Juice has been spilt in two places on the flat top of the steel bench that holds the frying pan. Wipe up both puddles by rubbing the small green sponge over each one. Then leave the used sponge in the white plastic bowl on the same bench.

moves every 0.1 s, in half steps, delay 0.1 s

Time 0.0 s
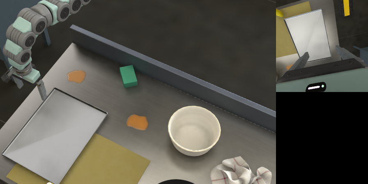C556 R388871501500600500412500548110e419796546

hold
B498505500
B493516500
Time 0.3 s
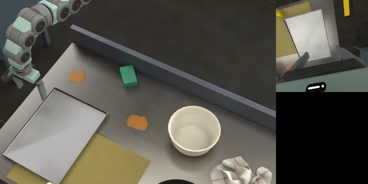C556 R388871501500600500412500548110e420796546

B486531500
B481542499
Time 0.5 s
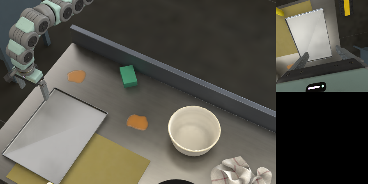C556 R395871500500600500412500548110e426796545

B479547499
B481544499
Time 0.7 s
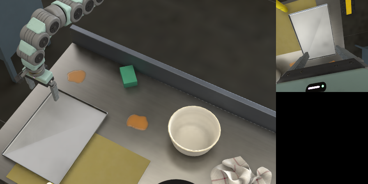C556 R406871500500600500412500548110e437796544

B485536500
B490522500
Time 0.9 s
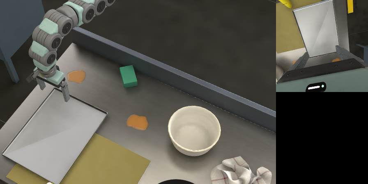C556 R415872499500600500412500548110e447796543

hold
hold
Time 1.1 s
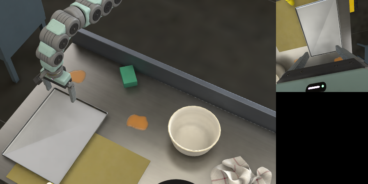C556 R417872499500600500412500548110e449796543

hold
hold
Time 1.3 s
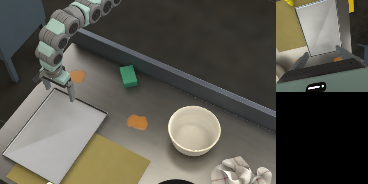C556 R417871499500600500412500548110e449796544

hold
hold
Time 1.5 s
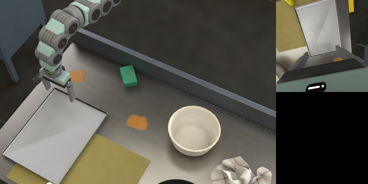C556 R417871499500600500412500548110e448796544

R513520504500496500478e503514511
R528544511500492500500e510528524
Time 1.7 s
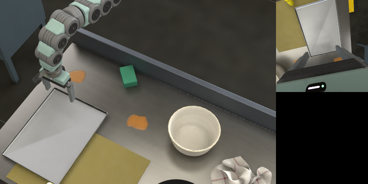C556 R418873499500600500412500547110e449797544

R545568522500486500500
R557574525499482501500e551582531
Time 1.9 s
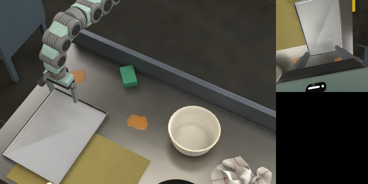C556 R422879501500600501410499543098e451802547

R568584534499482499500
R567576538499482499500
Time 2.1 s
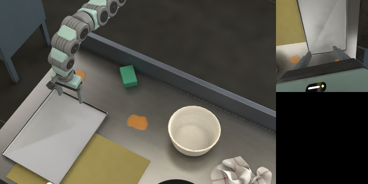C556 R429888504500600500407500537088e458812551

R567566541500482500500
R564552538500482500500
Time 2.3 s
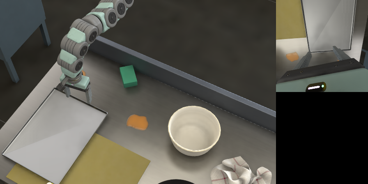C556 R436895509500600500405500530088e467819554

R558540535500482500500
R551534537500484500500e592536504
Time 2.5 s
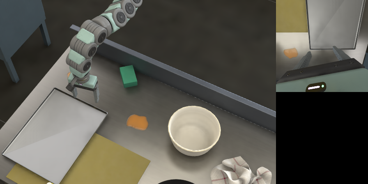C556 R442900512500600500403500524088e476823556

R550530535500486500500
R551532542500486500500
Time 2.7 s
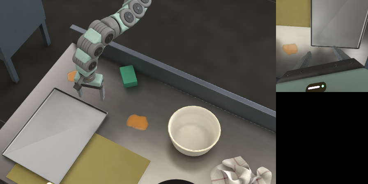C556 R448903516501600499402501519088e486826556

R560530554501482501500
R570530566503478503500
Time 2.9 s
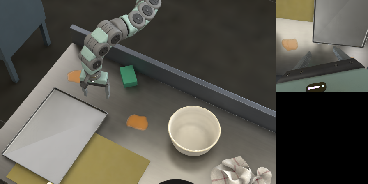C556 R454906521501600498401501513088e497829555

R570528575504478501500e609536510
R565524576504478501500e593544519
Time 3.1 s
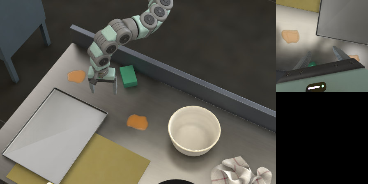C556 R461909530501600499400501505088e509833557

R564516578504478501500e586550532
R567508580503478503500
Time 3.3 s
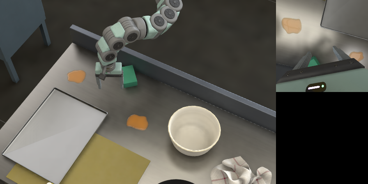C556 R469911538501600499400501498088e518838560

R561502578503478503500
R560506576503480500500e571508542
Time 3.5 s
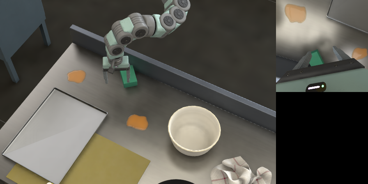C556 R475911547500600499400500490088e527840565

R547504561
R533500544503494500500
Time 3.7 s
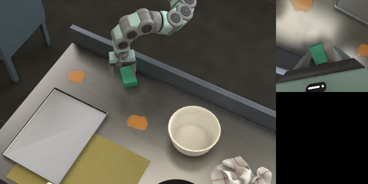C556 R481912555501600499401501485088e533840569

R516498521
R506498503501498501500
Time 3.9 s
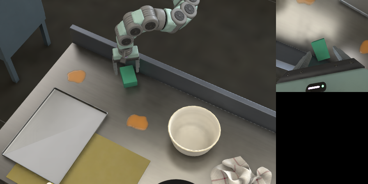C556 R483912558501600500401501484088e535841572

hold
hold
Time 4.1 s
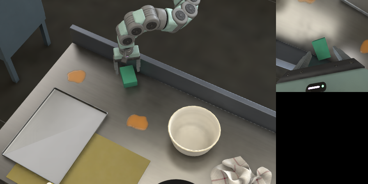C556 R483912558500600500401500484088e535841572

hold
hold
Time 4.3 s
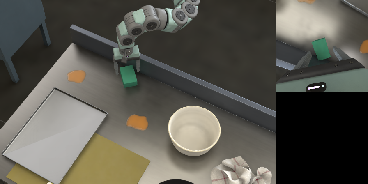C556 R483912557500600500401500484088e535841571

hold
hold
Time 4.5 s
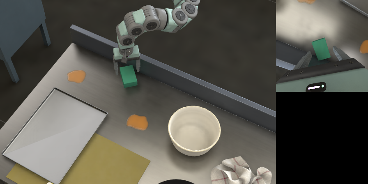C556 R483912557500600500401500484088e535841571

hold
R500518506500500500494e501500504
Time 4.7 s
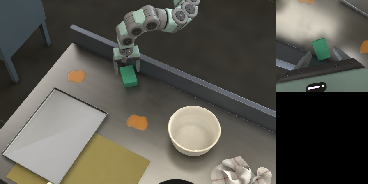C556 R483912557500600500401500484088e535841571

R500536511
R500548511e500528520
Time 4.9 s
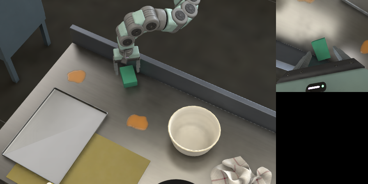C556 R483916559501600500401501484085e535842572

R497550503e497540523
R500544503
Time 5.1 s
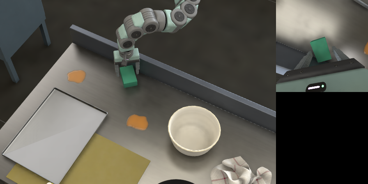C556 R483921559500600500401500484082e535846575

R501534501
R501518499
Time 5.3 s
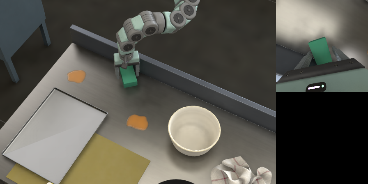C556 R483925559501600501401501484082e535848576

hold
hold
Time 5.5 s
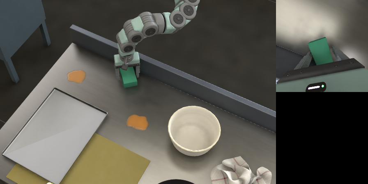C556 R483926559500600500401500484082e535848576

R501500499500500500460
R500500500500500500460
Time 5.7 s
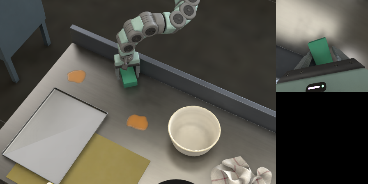C556 R483926559500600500401500484082e535848576

R500500500500500500460
hold
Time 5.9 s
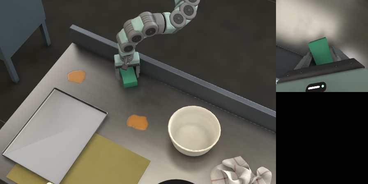C556 R483926559500600500401500484073e535848576

R500500500500500500467
hold
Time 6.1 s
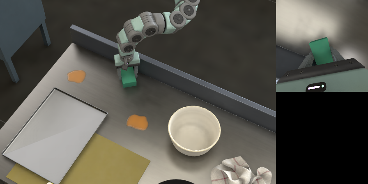C556 R483926559500600500401500484056e535848576

hold
hold
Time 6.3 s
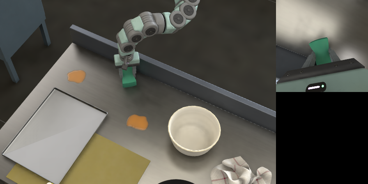C556 R483926559500600500401500484042e535848576

hold
hold
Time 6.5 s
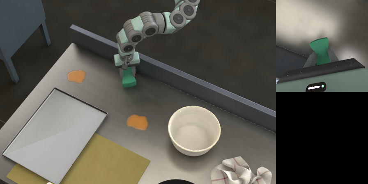C556 R483926559500600500401500484042e535848576

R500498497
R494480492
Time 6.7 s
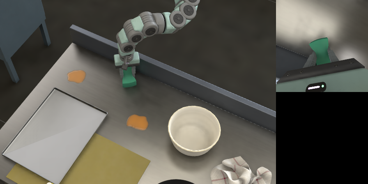C556 R483926559500600500401500484042e535848576

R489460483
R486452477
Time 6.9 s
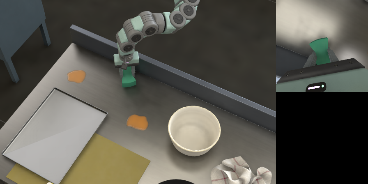C556 R482921557500600500401500484045e534847574

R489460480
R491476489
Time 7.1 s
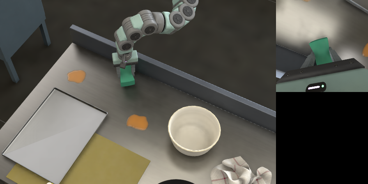C556 R480917555500600500401500484058e532845572

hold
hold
